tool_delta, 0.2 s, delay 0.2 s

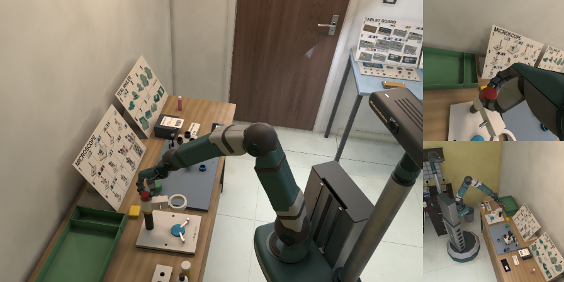R -210 1091 923, -11 97 -23, -69 10 72, 28, tips 14 23 124, 24 66 126, 6 66 125. Base. Camera 1321, 2 66 75, 100 -4 0

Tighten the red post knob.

R502498501503492490507t499495500i500504501m500505500 B500500500
